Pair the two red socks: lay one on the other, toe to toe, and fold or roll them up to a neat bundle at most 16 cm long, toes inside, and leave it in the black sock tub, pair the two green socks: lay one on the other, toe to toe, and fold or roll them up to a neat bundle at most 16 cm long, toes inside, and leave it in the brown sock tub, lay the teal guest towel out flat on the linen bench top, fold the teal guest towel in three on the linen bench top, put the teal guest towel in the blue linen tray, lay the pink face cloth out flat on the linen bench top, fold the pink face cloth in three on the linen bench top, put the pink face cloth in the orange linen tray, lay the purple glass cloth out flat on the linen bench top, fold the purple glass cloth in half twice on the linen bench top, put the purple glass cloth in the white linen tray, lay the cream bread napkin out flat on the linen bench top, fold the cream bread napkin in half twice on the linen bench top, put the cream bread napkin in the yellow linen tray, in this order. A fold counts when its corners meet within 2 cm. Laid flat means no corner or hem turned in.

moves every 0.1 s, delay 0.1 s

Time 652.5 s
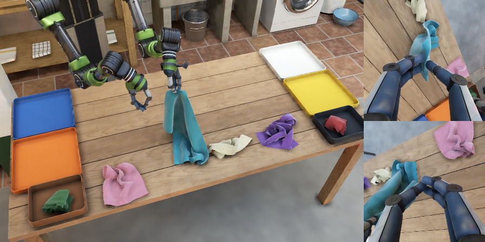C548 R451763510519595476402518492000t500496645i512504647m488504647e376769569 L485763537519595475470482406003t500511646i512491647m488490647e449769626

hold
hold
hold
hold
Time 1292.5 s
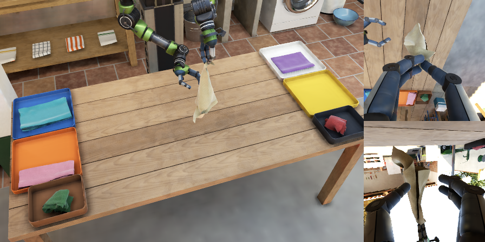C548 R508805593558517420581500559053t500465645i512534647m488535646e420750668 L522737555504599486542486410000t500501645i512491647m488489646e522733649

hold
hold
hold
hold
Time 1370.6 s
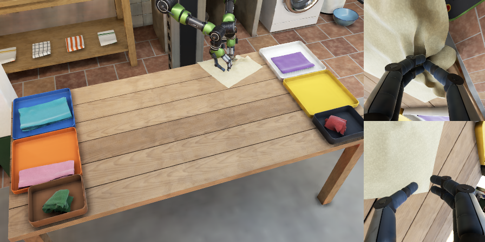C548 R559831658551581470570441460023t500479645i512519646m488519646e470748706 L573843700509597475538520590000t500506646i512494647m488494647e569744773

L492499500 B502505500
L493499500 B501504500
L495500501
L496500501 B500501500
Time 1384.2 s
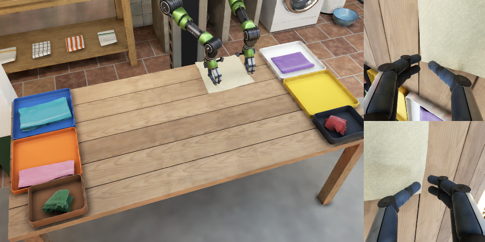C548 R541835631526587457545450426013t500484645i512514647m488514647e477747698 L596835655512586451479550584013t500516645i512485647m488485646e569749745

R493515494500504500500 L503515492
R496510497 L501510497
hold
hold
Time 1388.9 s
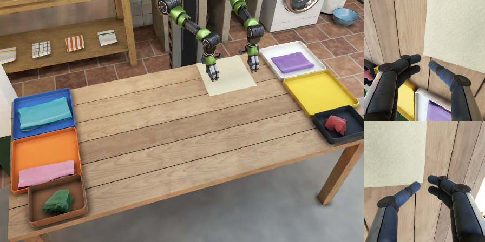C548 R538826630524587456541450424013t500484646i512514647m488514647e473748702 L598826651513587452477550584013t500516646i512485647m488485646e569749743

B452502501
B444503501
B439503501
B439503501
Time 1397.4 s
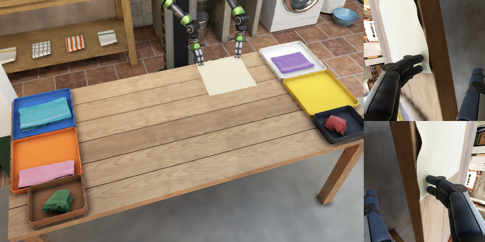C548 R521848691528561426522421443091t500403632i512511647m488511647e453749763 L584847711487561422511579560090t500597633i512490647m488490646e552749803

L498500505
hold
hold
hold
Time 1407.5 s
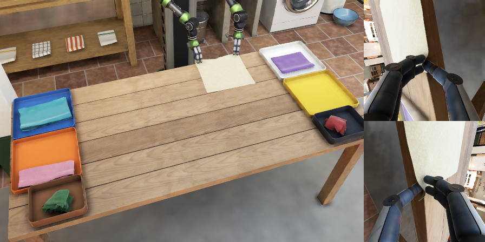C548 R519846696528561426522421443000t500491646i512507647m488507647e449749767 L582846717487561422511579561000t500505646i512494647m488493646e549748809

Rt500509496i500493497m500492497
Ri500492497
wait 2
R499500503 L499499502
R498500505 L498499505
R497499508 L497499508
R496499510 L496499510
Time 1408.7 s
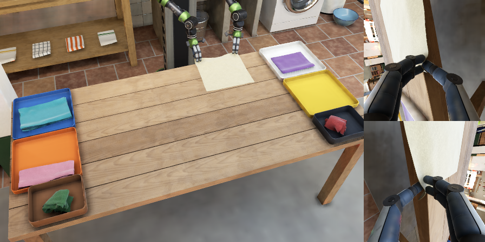C548 R518846700528561426522421443000t500491646i512506647m488507647e446749768 L581846721487561422511579560000t500505646i512493647m488493646e547748811

hold
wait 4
Lt500499498i500501499m500500499
Lt500508499i500495499m500494500
Lt500513499i500490499m500491500
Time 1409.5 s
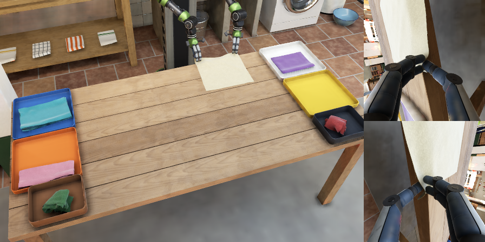C548 R518846700528561426522421443000t500491646i512506647m488507647e446749769 L581846721487561422511579560000t500505646i512493647m488492646e546748812

Lt500513500i500490500m500491501
Lt500508500m500494500
hold
Lm500499500
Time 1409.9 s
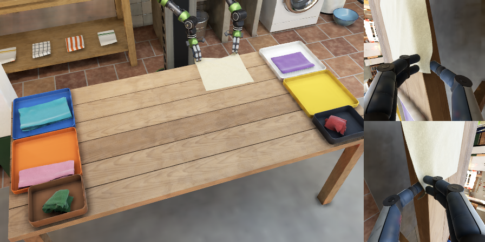C548 R518846700528561426522421443000t500491646i512506647m488507647e446749769 L581846721487561422511579560018t500518646i512483647m488483646e546748812

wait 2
L500499499
L500499497
L500499494
L500500492
L501500491
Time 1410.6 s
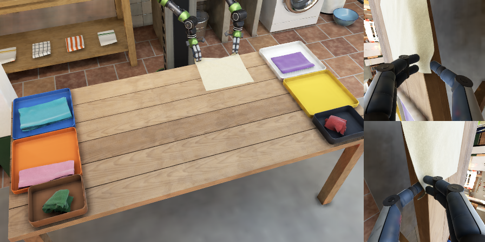C548 R518846700528561426522421443000t500491646i512506647m488507647e446749769 L581846720487561422511579560019t500519646i512483647m488483647e547748811

L501500492
hold
hold
hold
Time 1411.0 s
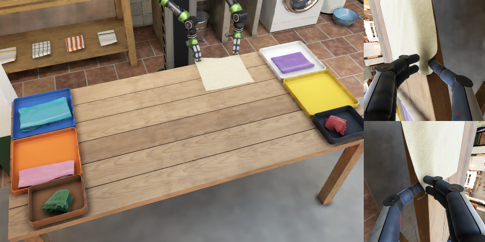C548 R518846700528561426522421443000t500491646i512506647m488507647e446749769 L581846717487561422511579560019t500519646i512483647m488483647e548748809

hold
Lt500512500i500508500m500508500
Lt500521502
Lt500527503
Lt500526501
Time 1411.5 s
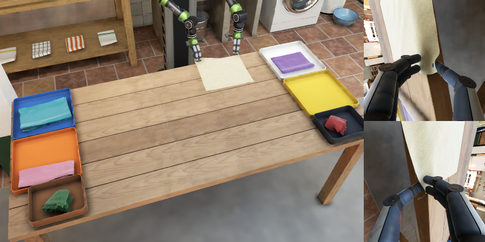C548 R518846700528561426522421443000t500491646i512506647m488507647e446749769 L581846717487561422511579560024t500528646i512487647m488487647e548748809

Lt500522498
hold
Lt500507498
hold
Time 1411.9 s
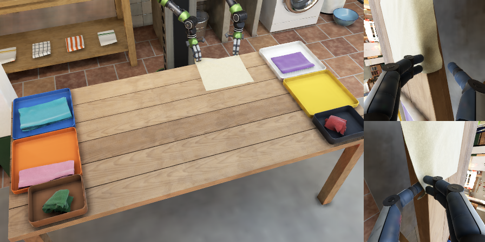C548 R518846700528561426522421443000t500491646i512506647m488507647e446749769 L581846717487561422511579560049t500556646i512491647m488490647e548748809

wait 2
L500498498
L501497496
L501498495
L501500496
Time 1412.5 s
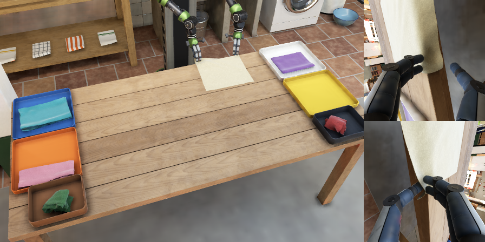C548 R518846700528561426522421443000t500491646i512506647m488507647e446749769 L582846716487561422511579560051t500559646i512491647m488490647e549748809

L500504498
L500506499
hold
L500503500
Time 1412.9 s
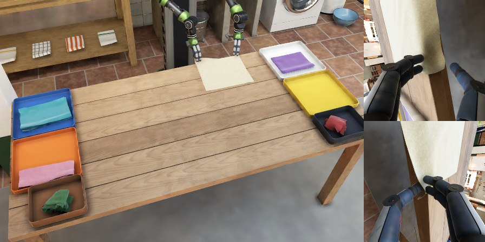C548 R518846700528561426522421443000t500491646i512506647m488507647e446749769 L582847715487561422511579560051t500559646i512491647m488490647e550749807

hold
hold
hold
L499500501
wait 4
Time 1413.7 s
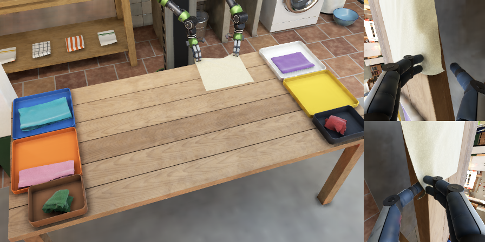C548 R518846700528561426522421443000t500491646i512506647m488507647e446749769 L582848715487561422511579560052t500559646i512490647m488490647e550749807

L500501500
R500499499 L500501499
R501499497 L501501496
R502499494 L501501493
R502499493 L502501492
R502499493 L502501492
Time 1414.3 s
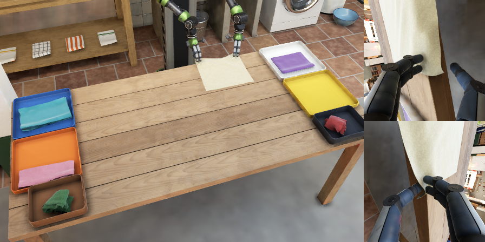C548 R518846699528561426522421443000t500491646i512506647m488507647e446749768 L582848714487561422511579560052t500559646i512490647m488490647e551749806

R502500495 L502500493
R501500497
L501497498
R500499499 L500495500
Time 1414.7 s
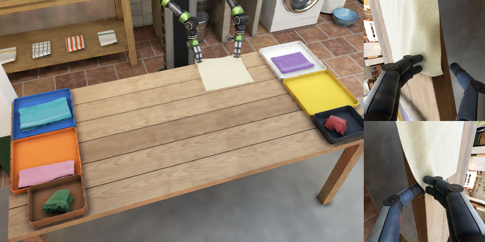C548 R519846697528561426522421443000t500491646i512506647m488507647e448749767 L583848712487561422511579560052t500559646i512489647m488489647e552749804

L499492502
L498490504
L497492507
L496496510
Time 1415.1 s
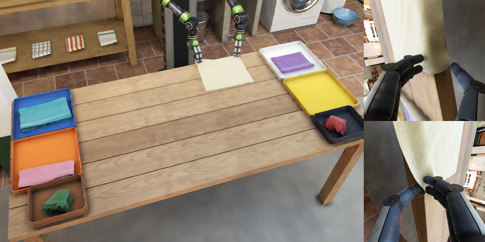C548 R519846697528561426522421443000t500491646i512506647m488507647e448749767 L583845712487561422511579561051t500559646i512490647m488490647e551749805

L497501510
L498505508
L499507505
L499508503
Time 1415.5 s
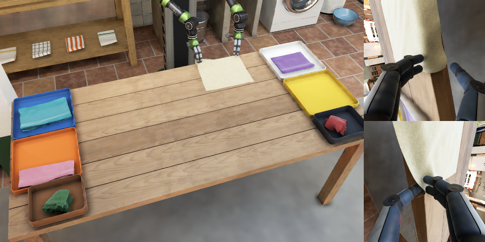C548 R519846697528561426522421443000t500491646i512506647m488507647e448749767 L582846715487561422511579560051t500559646i512490647m488490647e549749808

hold
L499503501
L499501501
hold
hold
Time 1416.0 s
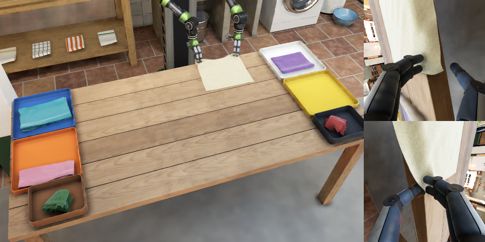C548 R519846697528561426522421443000t500491646i512506647m488507647e448749767 L582848715487561422511579560052t500559646i512490647m488490647e550749807

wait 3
R499500502 L499501499
R499500503 L500501498
R499500504 L500501496
R499500504 L501500496
hold
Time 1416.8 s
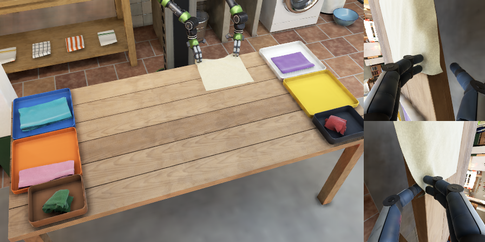C548 R519846698528561426522421443000t500491646i512506647m488507647e448749767 L582848715487561422511579560052t500559646i512490647m488490647e550749807

R499499502 L500500498
hold
hold
hold
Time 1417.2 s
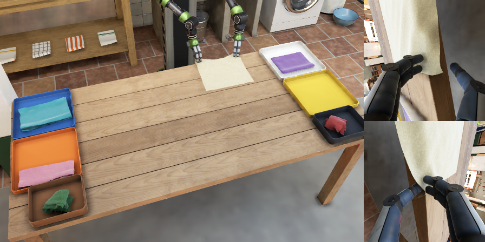C548 R519846698528561426522421443000t500491646i512506647m488507647e447749768 L582848714487561422511579560052t500559646i512490647m488490647e551749806

Lt500493501
Lt500491501
Lt500491501
Lt500491501
Lt500491501
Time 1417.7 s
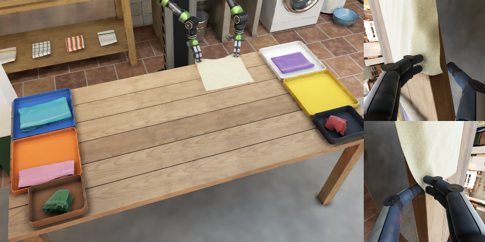C548 R519846698528561426522421443000t500491646i512506647m488507647e447749768 L582848714487561422511579560044t500551647i512490647m488490647e551749806

Lt500491500
Lt500491500
Lt500491500
Lt500492500
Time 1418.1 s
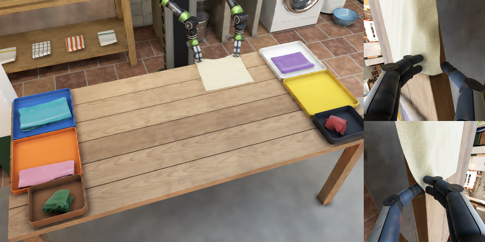C548 R519846698528561426522421443000t500491646i512506647m488507647e447749768 L582848714487561422511579560034t500541647i512490647m488490647e551749806

Lt500492500
Lt500493500
Lt500493500
Lt500493499
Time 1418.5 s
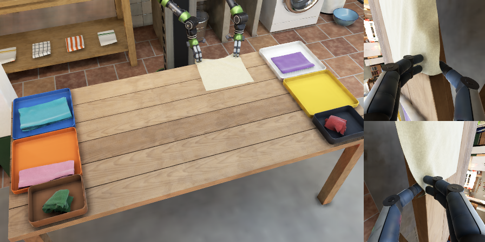C548 R519846698528561426522421443000t500491646i512506647m488507647e447749768 L582848714487561422511579560024t500531647i512490647m488490647e551749806

Lt500493499
Lt500492499
Lt500492498
L500499500t500492498
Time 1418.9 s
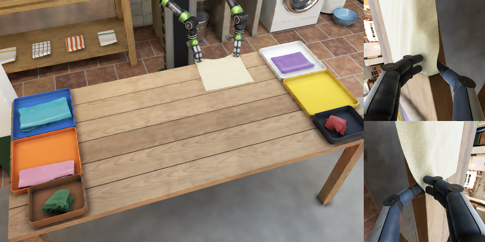C548 R519846698528561426522421443000t500491646i512506647m488507647e447749768 L582848714487561422510579561019t500525647i512489647m488489647e551749806

L500498500t500492497
L499496502t500492498
L499495503
L498495505t500496500
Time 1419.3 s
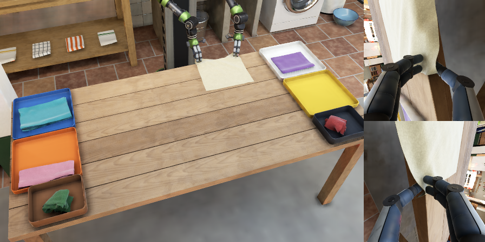C548 R519846698528561426522421443000t500491646i512506647m488507647e447749768 L582847715487562422510579561012t500519645i512490647m488490647e550749806

L498496506t500497501
L498497507t500497501
L498499506t500499501
hold
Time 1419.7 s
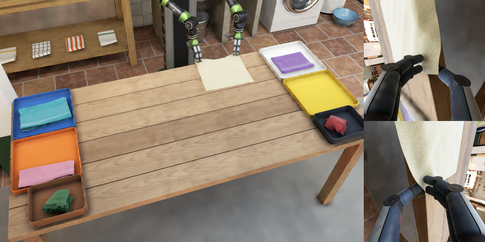C548 R519846698528561426522421443000t500491646i512506647m488507647e447749768 L582846716487561422511579561007t500515646i512490647m488490647e549749808

Lt500501500
L499499502
hold
hold
hold
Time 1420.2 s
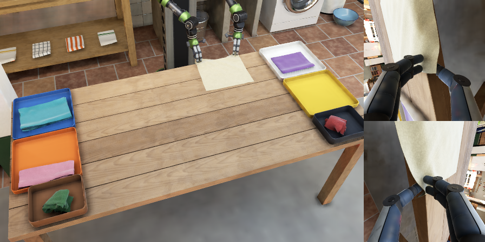C548 R519846698528561426522421443000t500491646i512506647m488507647e447749768 L581846717487561422511579560008t500516646i512490647m488490647e548748809

Lt500495500i500505500m500505500
Lt500494500i500506500m500506500
Lt500494500
Lt500494500i500506500m500506500
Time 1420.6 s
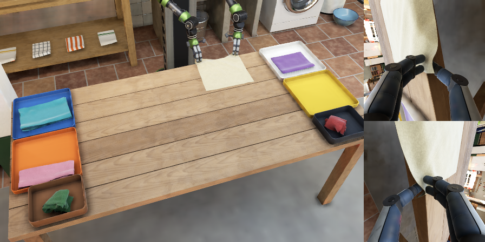C548 R519846698528561426522421443000t500491646i512506647m488507647e447749768 L581846717487561422511579560000t500511646i512494647m488494647e548748809

Lt500494499m500505499
Lt500493499i500505499
L499500501t500493497i500506497m500506497
Lt500490496i500509496m500509497
Lt500488494i500510495m500510495
Lm500510496
Lt500489495
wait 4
R499497501 L500497501
R499494501 L500494501
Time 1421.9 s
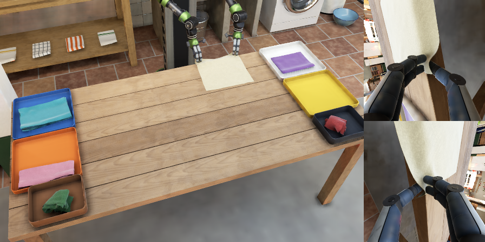C548 R519846698528561426522421443000t500491646i512506647m488507647e447749768 L581846717487561422511579560000t500509646i512496648m488495648e548748809

R499492502 L500491501
R499490502 L499490501
R499487501 L499487501
R499485499 L499485500
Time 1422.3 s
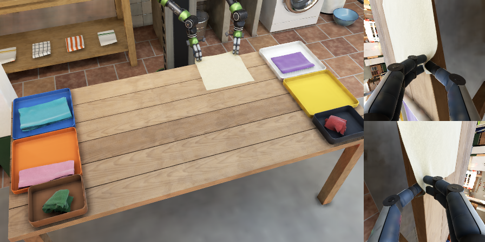C548 R519843698528561426522421443000t500491646i512506647m488507647e446749769 L581844717487561422511579560000t500508646i512496648m488495648e548748810

R500483497 L499483500
R499482495 L499483499499500501500
R499480492499500500500 L499481497
R499478490498500499500 L499478495
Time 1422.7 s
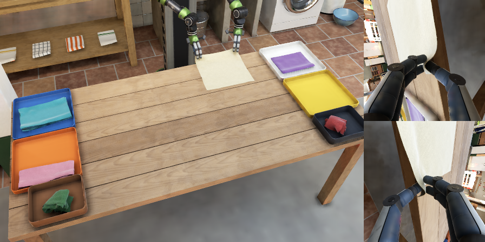C548 R519838697528561426522421443000t500491646i512506647m488507647e444749770 L581839717487561422510579560000t500508646i512496648m488495648e546748813

R498474487497499499500 L498474494498499501500
R497470485496499498500 L496470493496498501500
R495466483496498498500 L493466492495497501500
R492464481495497498500 L490463489494497501500
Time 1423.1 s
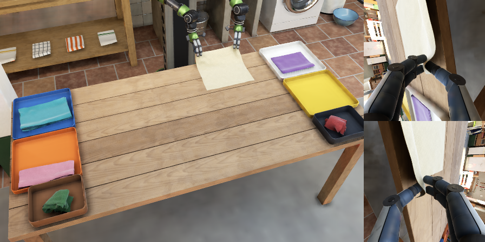C548 R518830693530559425521419445000t500491646i512506647m488507647e442748772 L581830715487559420509581558000t500508646i512496648m488495648e545748815

R488460479494496498500 L485460488493497501500
R485457477493496497500 L482457486492496501500
R481455477492495497500 L478455486492495501500
R479455477492495497500 L475454487492494501500
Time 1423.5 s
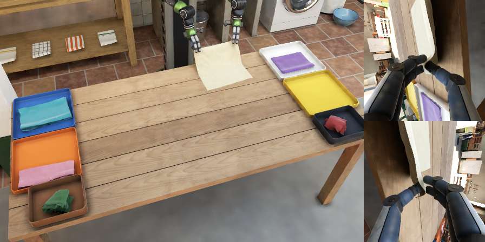C548 R515817686535554423521416451000t500491646i512506647m488507647e439748776 L576817710490553416506585553000t500508646i512496647m488495648e543746820

R476456477492494497500 L471454490492494500500
R475456477492494496500 L468455492492494500500
R473457477493493496500 L466457494492493500500
R472457477493493496500 L464458494492493501500
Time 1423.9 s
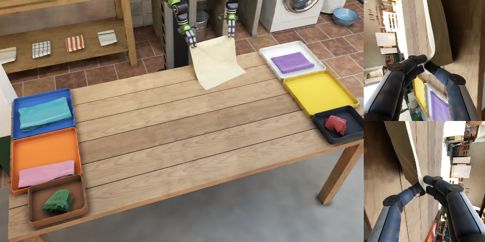C548 R508803678542546422521411459000t500491646i512506647m488507647e437747782 L567803706497546411502589546000t500508646i512496647m488495648e545745828

R470459478493493497500 L462460495492493501500
R468460478493493497500 L460461495491493501500
R466462479493493497500 L458463496492493500500
R464464480493493496500 L456464496492493500500
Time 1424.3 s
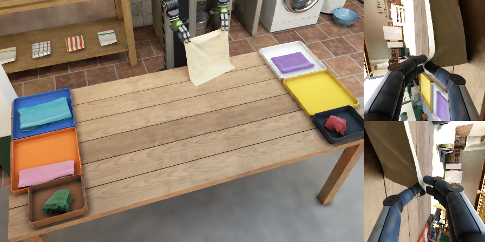C548 R498789671550539423520408467000t500491646i512506647m488507647e439746787 L555790704504539408498592539000t500508646i512497647m488496648e552743834

R462466482493493496500 L455466497493493500500
R462467483494493496500 L454468497493493500500
R461469484495493496500 L452470498493492500500
R462470484495493496500 L452472499494492499500
